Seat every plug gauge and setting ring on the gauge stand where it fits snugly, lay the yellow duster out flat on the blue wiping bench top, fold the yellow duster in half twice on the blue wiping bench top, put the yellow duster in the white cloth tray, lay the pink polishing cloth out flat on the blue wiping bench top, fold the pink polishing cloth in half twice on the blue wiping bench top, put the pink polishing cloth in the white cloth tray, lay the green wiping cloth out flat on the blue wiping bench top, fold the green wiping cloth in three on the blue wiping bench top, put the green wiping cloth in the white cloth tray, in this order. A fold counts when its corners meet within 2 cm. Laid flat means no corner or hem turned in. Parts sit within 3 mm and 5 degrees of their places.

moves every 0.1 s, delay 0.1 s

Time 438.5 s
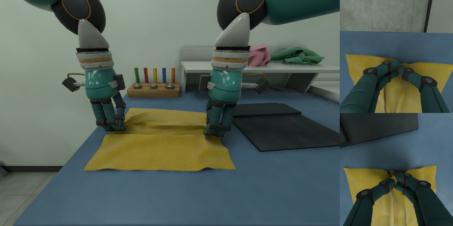C532 R530546310499600499492498400000t500488645i512505646m488502647e600472285 L469546315504600497503503600000t500511644i512499645m488499646e416443286 E500531

hold
hold
hold
hold
R500498501 L500498500
R500494501501500500500 L500494501501501500500
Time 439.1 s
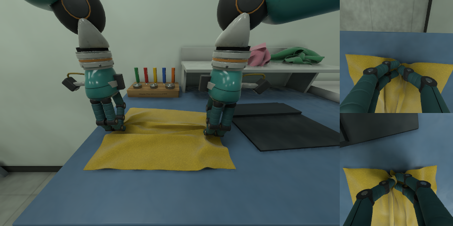C532 R530545310499600498492498400000t500488645i512505646m488502647e599471285 L469546315504600497503503600000t500511644i512499645m488499646e416442286 E500531

R500488502502501501500 L499487503502502500500
R501483501502501501500 L499482503502502500500
R500480502502501500500 L500480504502503500500
R498479504502501500500 L501479505503503500500
R499479505502502500500 L500480506503503500500
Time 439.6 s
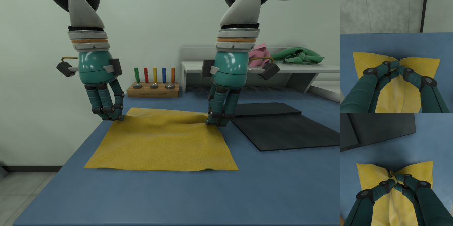C532 R530537312498600502491502400000t500489645i512505646m488502646e601467285 L469538317504600501507499600000t500511644i512499645m488499646e415438284 E500531

R501479505503502500500 L501480508503504500500
R501479506503502500500 L501480511503504500500
R501481506502503500500 L501480513503503500500
R501483508502503500500 L501482515502503499500
R500483508502503500500 L501483516502503499500
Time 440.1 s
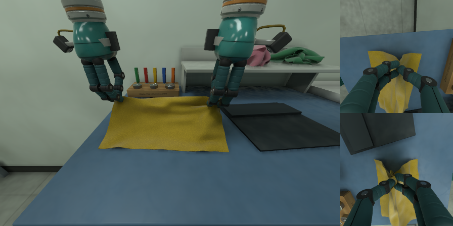C532 R531525315498600507486507401000t500489645i512505646m488502646e601460284 L470526323505600507514493599000t500511644i512499645m488499646e413433281 E500531

R501484508502503500500 L501484515502503500500
R502484507503504500500 L501484515502503500500
R502484508503504499500 L502484516503504500500
R501484509502503499500t500515493 L502484516503504500500
R502486510502503500500 L504486517502504499500
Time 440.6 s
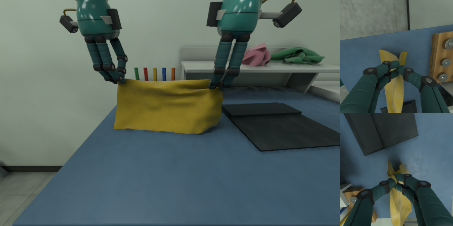C532 R531517319499599512480511403000t500489645i512505646m488502646e601456284 L471518331506599510520489597000t500511644i512499645m488499646e414432281 E500531

R503488511502504500500 L505488518502503499500e508498502
R504489512503504499500 L506490519503503500500
R504490511503504499500 L507490521503504500500
R505493511502504499500 L507494520502504499500
R506493512502504499500 L508493521503504499500
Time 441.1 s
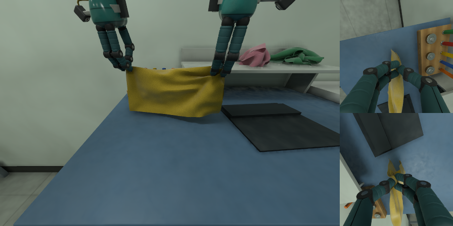C532 R533512325501599516474516405000t500489645i512505646m488502646e600453284 L473512341507599514526485595000t500511644i512499645m488499646e418432282 E500531

R506493512502503499500 L508491520503504499500
R507493512503504500500 L509491519503504499500
R506493512503504500500 L508492519502503499500
R506494511502503499500 L506494518502503500500
R504497508501502499500 L504496514502502500500
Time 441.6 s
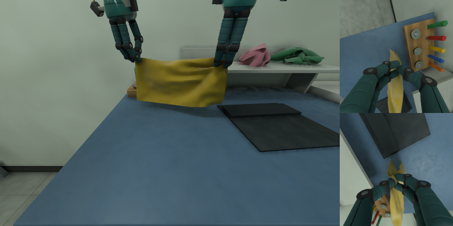C532 R537507332504598520467520408000t500489645i512505646m488502646e600451284 L478507353510598518533480592000t500511644i512499645m488499646e425436286 E500531

R502498504 L503498508
R501499501501501500500 L502500503501501500500
L501500501
hold
hold
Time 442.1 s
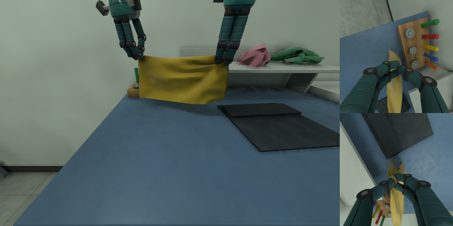C532 R538507333504598521466521409000t500489645i512505646m488502646e600451284 L479507355510598519534479591000t500511644i512499645m488499646e427436287 E500531

hold
hold
hold
hold
hold
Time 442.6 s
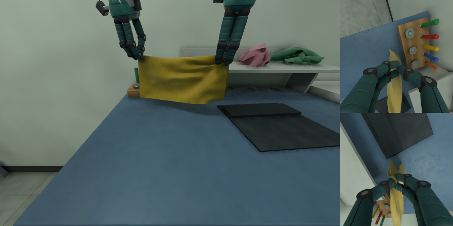C532 R538507333504598521466521409000t500489645i512505646m488502646e600451284 L479507355510598519534479591000t500511644i512499645m488499646e427436287 E500531

hold
hold
hold
hold
hold
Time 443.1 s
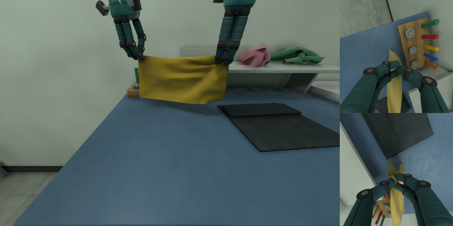C532 R538507333504598521466521409000t500489645i512505646m488502646e600451284 L479507355510598519534479591000t500511644i512499645m488499646e427436287 E500531

hold
R500503501 L500503501
R499506501 L500507501
R499511502 L501512502
R500515502501500500500 L501515502501500499500
R500518499502500499500 L500516500
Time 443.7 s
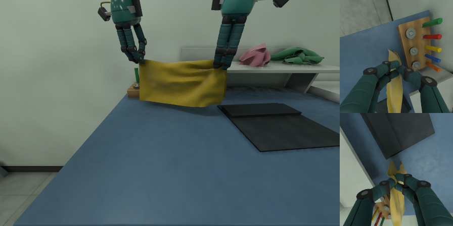C532 R537511334504598522466522409000t500489645i512505646m488502646e600453284 L480511356511598519534478591000t500511644i512499645m488499646e427439288 E500531

R498518494 L498515496502500499500
R496515489502500499500 L496513490502500499500
R495511486502500499500 L494511486502500499500
R494510484502500499500e501500500 L493510483502500499500
R494511484502500500500 L494511482502500499500e487492493
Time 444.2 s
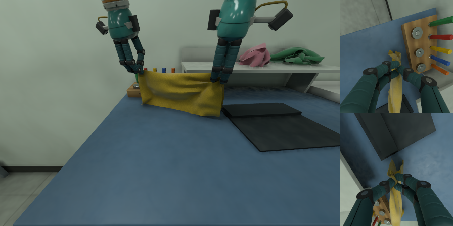C532 R535519328506597525466526409000t500489645i512505646m488502646e600456284 L477518350512597523534474591000t500511644i512499645m488499646e421438286 E500531

R495511484502500500500 L495512483502500499500
R496510485502500499500 L495511485
R496512485502500499500 L495512485501500500500
R495512486 L495512485502500500500
R494512486501500500500 L495512486502500499500
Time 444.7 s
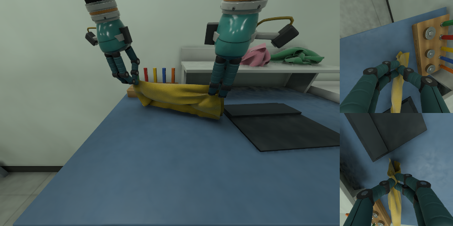C532 R533525320507596529466529411000t500489645i512505646m488502646e600458285 L474525342513596526533471590000t500511644i512499645m488499646e415436283 E500531

R493513485501500499500 L495512486
R493513485502500499500 L495513486501500500500
R494513485 L496513486502500500500
R494513485501500500500 L496512486502500499500
R494513485501500499500 L495512485
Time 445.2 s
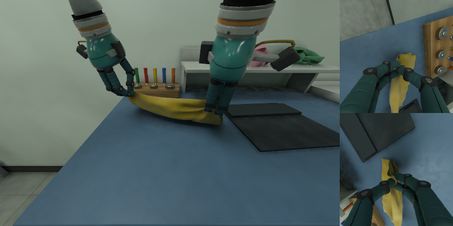C532 R530531313508595531467532411000t500489645i512505646m488502646e598461286 L472531335514595529533468589000t500511644i512499645m488499646e413436282 E500531

R495513486502500499500 L494514485501500499500
R496514486 L494515486
R495514486501500500500 L495515486502500500500
R495514486502500499500e491507504 L496514486502500500500
R495513485 L495513485501500499500
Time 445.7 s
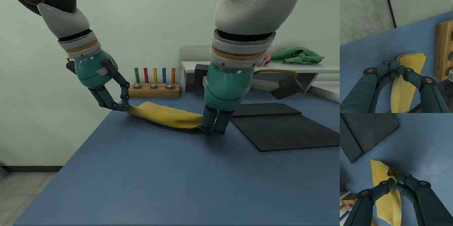C532 R527539305509594534467535412000t500489645i512505646m488502646e594467288 L469539327515594532533465588000t500511644i512499645m488499646e408438280 E500531

R494511484501500499500 L493511485501500499500e493504497
R495510484501500500500 L493509485
R496508486 L494508485501500500500
R497506490501500500500 L495506488501500500500
R497504494501500499500 L497503493
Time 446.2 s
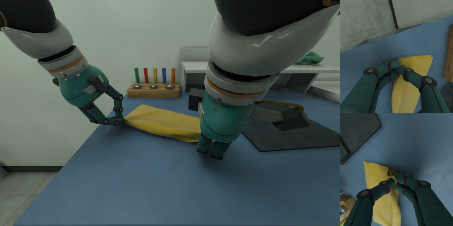C532 R524544297510593536467537413000t500489645i512505646m488502646e590472289 L466544319516593534532463587000t500511644i512499645m488499646e404441279 E500531

R498502497 L499501497
hold
L500500500
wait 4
R500499500
hold
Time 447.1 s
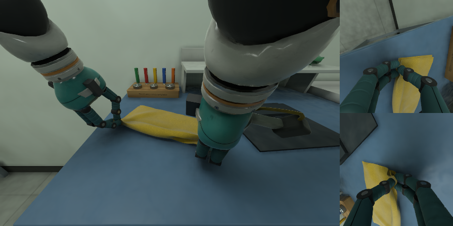C532 R524545297510593537468538413000t500489645i512505646m488502646e589472289 L466544318516593534532463587000t500511644i512499645m488499646e403441278 E500531

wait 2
Rt500513494i500491495m500491495 Lt500490495i500506497m500508495
Rt500503497i500501498m500503498 Lt500498499i500495500m500496499
Rt500492500i500513500m500516500 Lt500509501i500484502m500483501
Rt500488501i500516501m500519501 Lt500512502i500480502m500480501
Rt500487502i500516501m500518501 Lt500512502i500483502m500482501
Rt500493500i500508500m500510500 Li500491500m500491500
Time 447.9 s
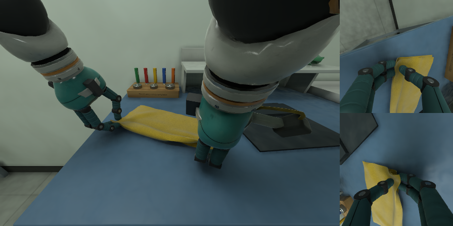C532 R524545297510592537468538413013t500484645i512514646m488513646e589472289 L466544318516593534532463587013t500517645i512487646m488487647e403441278 E500531

Rt500497500i500503500m500504500
hold
R500498499499500501500 L499499499
R499496497497500501500 L499498497498500501500
R498494495495500502500m500499500 L498496495495500502500
